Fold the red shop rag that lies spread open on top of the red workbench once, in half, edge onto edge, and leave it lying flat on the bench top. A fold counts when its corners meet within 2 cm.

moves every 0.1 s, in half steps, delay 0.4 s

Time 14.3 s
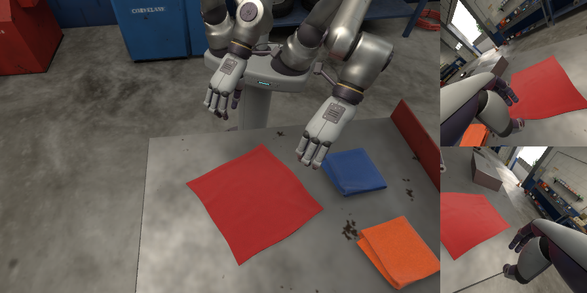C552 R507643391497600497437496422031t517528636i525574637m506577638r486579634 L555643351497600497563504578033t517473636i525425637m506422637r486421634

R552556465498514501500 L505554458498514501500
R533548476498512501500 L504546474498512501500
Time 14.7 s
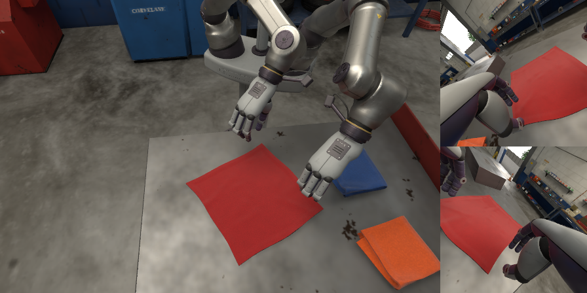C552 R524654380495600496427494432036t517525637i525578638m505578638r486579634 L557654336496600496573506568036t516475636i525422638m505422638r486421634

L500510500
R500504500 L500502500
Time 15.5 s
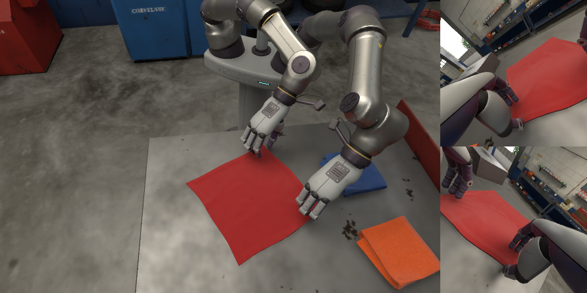C552 R530664375494600496422493438036t517525637i525578638m506578638r486579634 L557664331495600495578507562037t516475637i525422638m506421638r486421634

R496510502 L499516503
R498508501 L501510502
R500506500 L500506500
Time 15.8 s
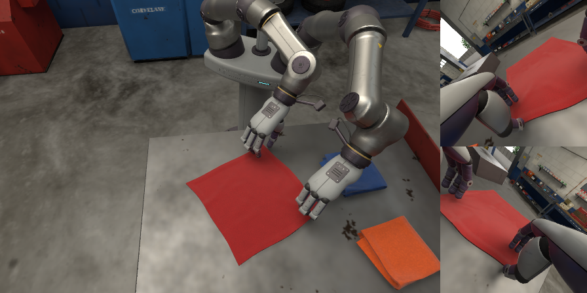C552 R530664375494600496422493438036t517525637i525578638m506578638r486579634 L557664331495600495578507562037t516475637i525422638m505421638r486421634

R500506500 L500506500t500501500
R500508500 L500508500
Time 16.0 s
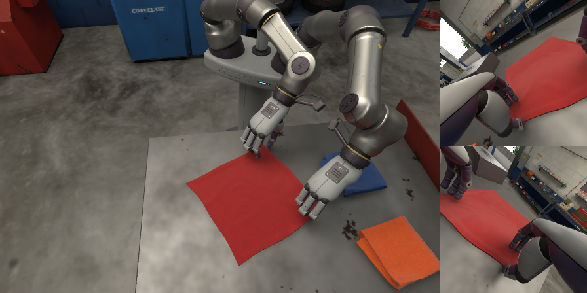C552 R529665375494600496422493438036t517525637i525578638m505578638r486579634 L557666331495600495578507562037t516475637i525422638m506421638r486421634

R500508500500500500500t500499500
hold
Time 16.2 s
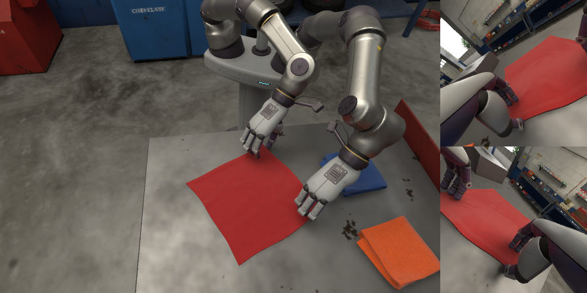C552 R529666376494600496422493438036t517525637i525578638m505578638r486579634 L557667332495600495578507562036t516475637i525422638m506421638r486421634

Lt500502501
hold
Rr500499500 Li500499500m500501500r500501500
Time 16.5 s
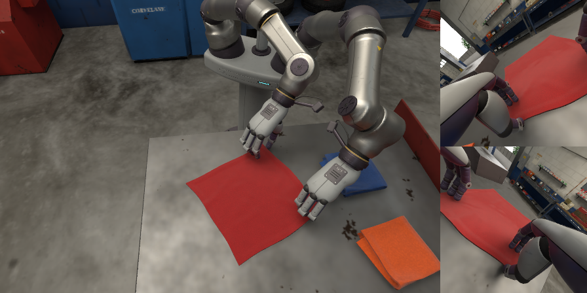C552 R529666375495600496422493438036t516525637i525578638m505578638r486579634 L557667332495600495578507562036t516474636i525422638m505421638r486421634

Rt500504500i500495500m500495500r501494500 Lt500496500i500505500m500505500r500505500
Li499509500r500505500
Ri500495500m500495500r501494500 Lt500496500i499506500m500505500r500505500
Rt500505500i500495500m500495500r500496500 Lt500496500i500504500m500505500r500505500
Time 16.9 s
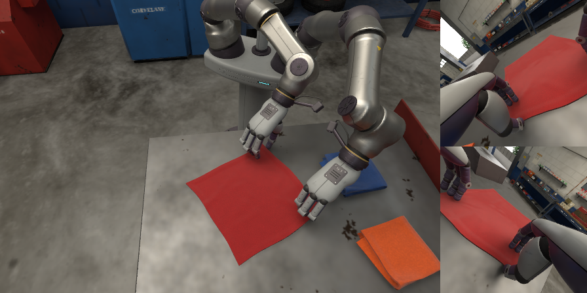C552 R529666375495600495422493438036t516525637i525578638m505578638r486579634 L557667332495600495578507562036t516474637i525422638m505421638r486421634

Rm500495500 Lt500496500i500502500m500505500
Rt500505500m500497500 L499506498t500495500
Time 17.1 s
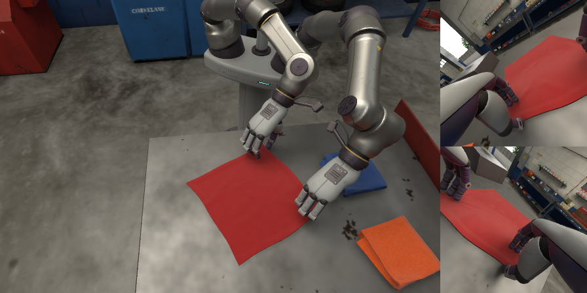C552 R529666375495600495422493438033t516526637i525575638m506576638r486575634 L557667332495600496578507562033t516474637i525424638m505424638r486424634

Rt500502500m500499500r500499500 Lt500499500i500499500m500501500r500502500
Rt501507498i500496499m500498499r501494500 Lt500494498i500503499m500502499r501506500
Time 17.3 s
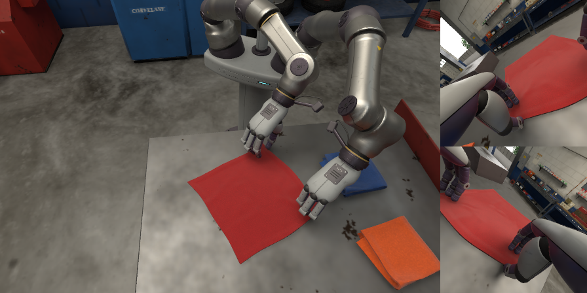C552 R529666375495600496422493438029t516527637i524573638m506573638r486572634 L557667332495600496578507562027t516472637i524429638m506427638r486427634

Rt501513497i499492498m500496499 L498506501t501488497i499507499m500504499
Rt501516495i499491497m500495498 Lt501485496i499509498m500505498
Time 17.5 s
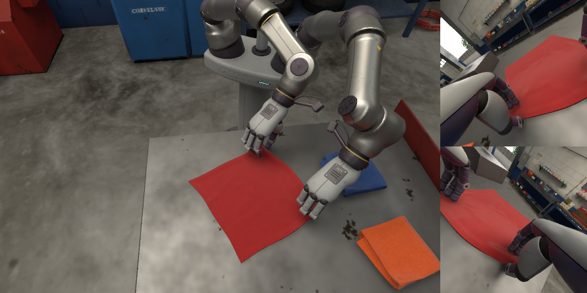C552 R529666375495600495422493438025t516529637i524570638m505570638r487570634 L557667332495600496578507562024t516471637i524430638m506430638r486430634

Rt501511497r500498500 L500504500
Ri500496499m500498500r500498500 Li500504499m500503500r500502500
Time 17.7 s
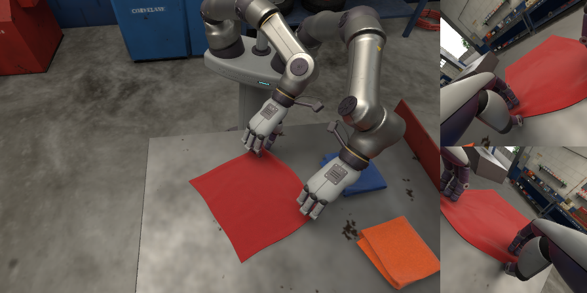C552 R529666375495600495422493438023t516530637i524569638m506569638r487569634 L557667332495600496578507562022t517469637i524430638m506431638r487431634

R500506500t500502500i500498500 L500506500t500500501i500502499m500501500
Rt500500501m500500501 Lt500503501i500501500m500500501r500502500
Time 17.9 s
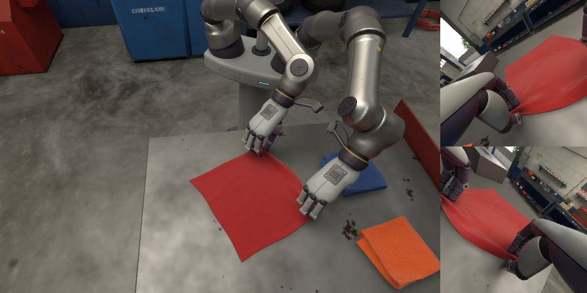C552 R529666375495600496422493438010t517539635i524564637m505567637r487565634 L557667332495600496578507562010t517461635i524435637m505433637r487436634

Rt500499501i500499500r500498500 Lt500503501r500502500
Rt499498501 Lt500504501i500500501
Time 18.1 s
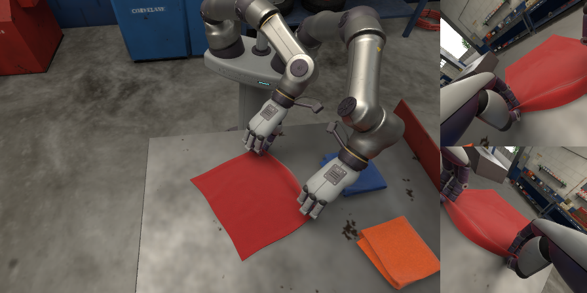C552 R529667375494600495422493438004t518542634i524563636m506564636r487563634 L557668332495600495578507562004t517457634i524437637m505435636r487436634

R500508500t500503499i500497499m500499500r500498500 Lt500498500i500502500m500501500
Rt500508498i499494499m500497500 L502508499t501492498i500505498m500503499
Rt501509497 Lt501490497i500506498m500504499r500501500
Ri499494498r500499500
Rt500510497i499493498m500497500r500498500 Li499506498
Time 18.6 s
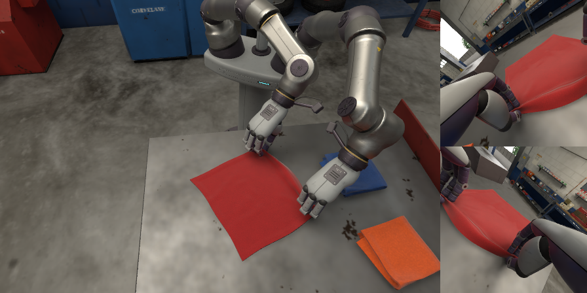C552 R529666375494600495422493438005t517541635i523563637m506564636r487561634 L557668332495600495578507562007t517460635i523437637m505436637r487439634

Lr500501500
hold
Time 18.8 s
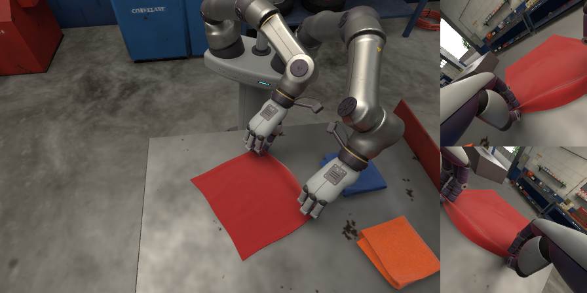C552 R529666375494600495422492438003t518542635i523562637m505562636r487560634 L557668331495600495578507562003t517457634i523438637m506437636r487439634

R500500500i499492497m500497499r500499500 L500498500501500502500t501492497i499507498m500503499
R498486501500498500500t501511496 L498486501499500503500
R492466497497498503500r500499500 L492466497495498504500
R482446490495496504500m500497499 L485446491493496508500r500501500
R469436481495496504500 L471436485490496511500t501491497m500503499
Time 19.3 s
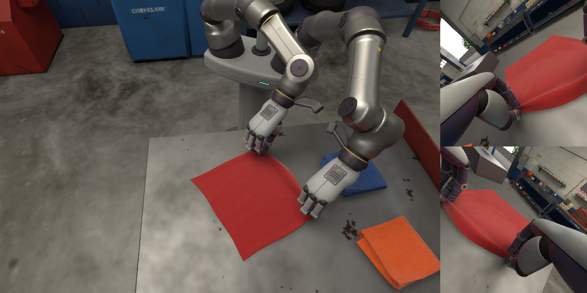C552 R529666375494600495422492438003t517542635i523561637m506561637r488558634 L557668331494600495578507562002t517457634i523438637m505438636r487441634

R452436472494496507500 L454436477488496512500
R437448463494494507500 L438448467489494514500
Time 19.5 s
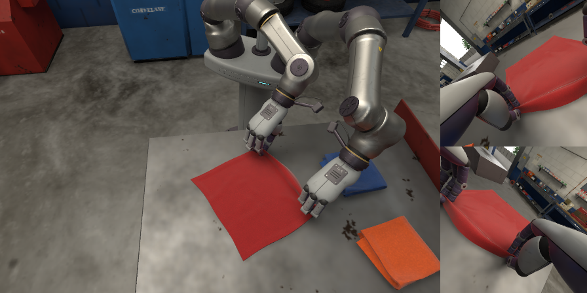C552 R529665375494600495422492438002t517542635i523561637m505561637r488558634 L557666331493600495578508562002t517457634i523438637m506438636r488441634

R425464457494494507500 L429464460489494514500i499507498
R419484453493494508500 L423486456487494515500
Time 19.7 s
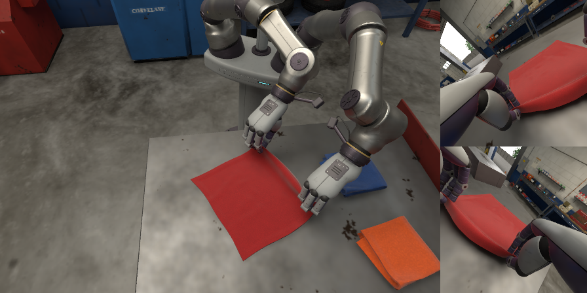C552 R527660374492600494423490437002t518542635i523561637m506561637r488557634 L555661330491599492577512563002t517457634i523438637m505438637r488441634

R421504453493494508500 L423504456487494515500
R422524454492494506500 L424524458487494515500i499508497m500504499
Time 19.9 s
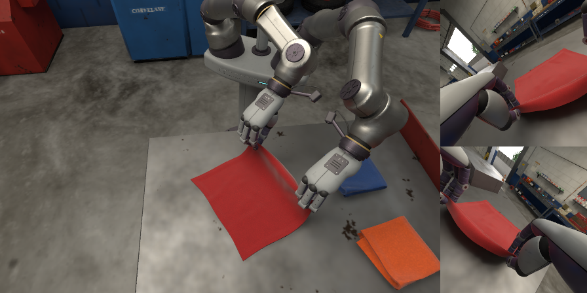C552 R522653371490599492424487436002t518542635i523561637m505561637r488557634 L550654328487598488575518563002t517457634i523438637m505438637r488442634

R428540458494494505500 L430540462487494515500r500501500
R439548462494494507500 L440550466488494512500
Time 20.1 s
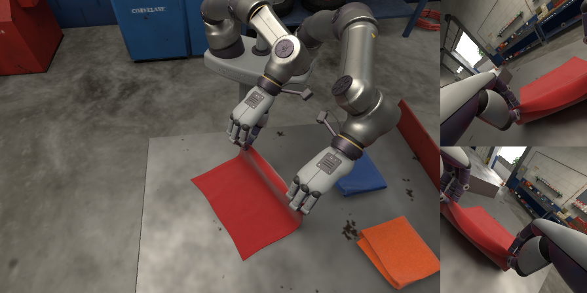C552 R516649368489599490426485435002t518542635i523561637m505561637r488557634 L544650325483597484573523564002t517456634i523438637m506438637r488442634

R454554471494496507500 L456554472490496511500t501491497
R469548481494498505500 L470548483491498509500
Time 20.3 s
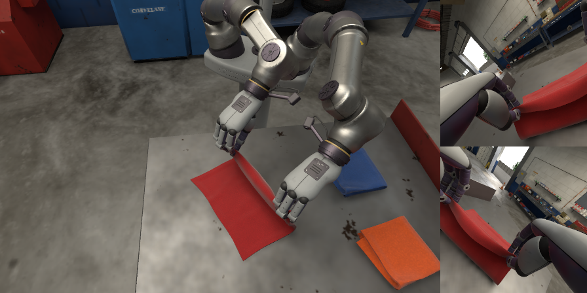C552 R508648363486598487428481434002t518542635i523561637m506561637r488557634 L536649320478595479570530564001t517456634i523438638m506438637r488442634

R481538487495498503500 L482540490493498508500
R490524493 L491524495495498504500
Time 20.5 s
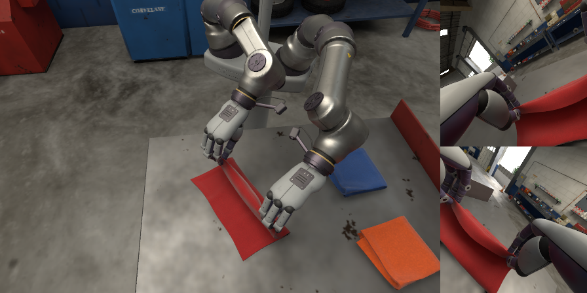C552 R497653357484597484430478432002t518543635i523562637m506561637r488557634 L526654314473593474567538564001t517456634i523438638m506439637r488442634

L498510496
hold
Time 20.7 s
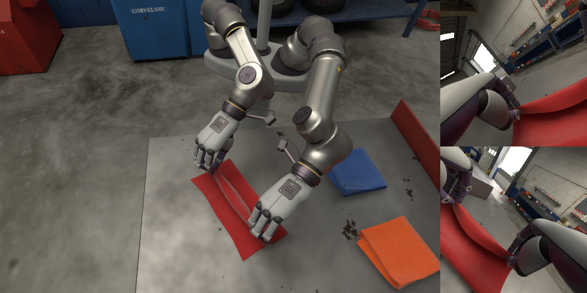C552 R492659354482597483432475431002t518543635i523562637m506561637r488557634 L521659311470590470564543564001t517456634i523438638m505439637r488443634

hold
hold
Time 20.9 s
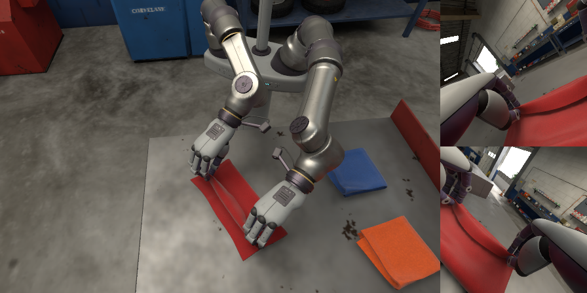C552 R490663352481596481432473431002t518543635i523562637m505561637r488557634 L518664310468589467562546563001t517456634i523438638m505439637r488443634

R498498501t500509498i499493498m500498499r500501500 L500498500t501493498i499507497m500503498r500499500
R498496501t499502500i500498499m500501500r500505500 L500494500t500499500i500502499m500499499r500495500
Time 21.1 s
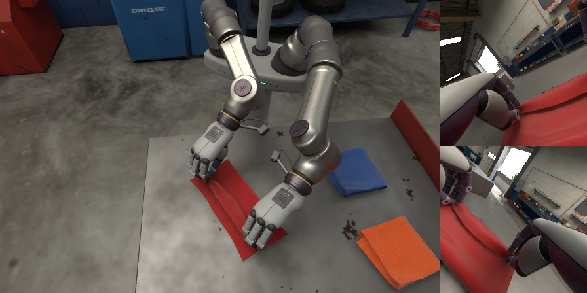C552 R489664352481596480433472431002t518543635i523562637m505561637r488557634 L518665309468588466562547563001t517456634i523438638m505439637r488443634

R500492500t499491501i501507500m500509500r499508499 L500488500t500510502i501492500m500491500r499492499
R502490499t499494501i500504500m500505500r499508500 L500484500t500508502i500495500m500495500r499491500
R503484501t499489501i501509500m500509500r499509500 L501476502t500513502i501490501m500491501r499491500
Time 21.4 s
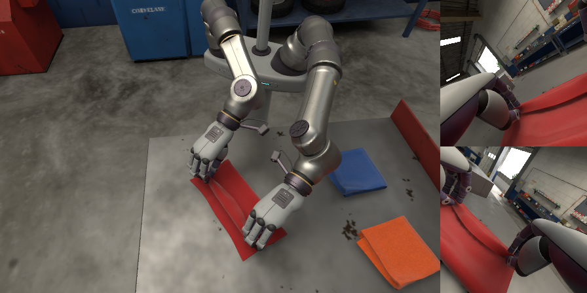C552 R489664352481596480433472431002t518543635i523562637m505561637r488557634 L518665309467588466562547563001t517456634i523438638m506439637r488443634

R503478503t499495501i500504501m500503501 L503470503t500505501i500496501m500497501
R507462506t500492500i501507500m500507500r499509500 L508464503t500508500i501493500m500493500r499491500
